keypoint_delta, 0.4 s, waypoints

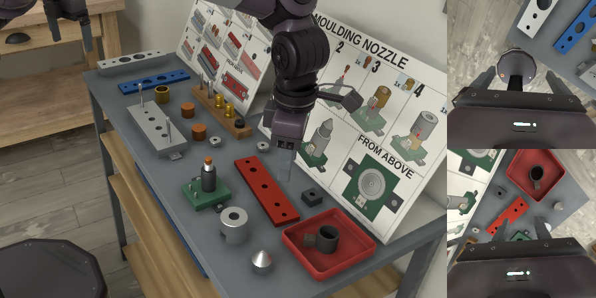R 115 477 589, 1 100 0, -29 0 -96, 52. L -397 482 1102, 0 100 0, 85 0 -53, 110. Base. Camera 611, 1 60 80, 100 -1 0

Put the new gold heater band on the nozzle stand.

R443494585511500496487500506 L500500500501500500501501500 B500500500
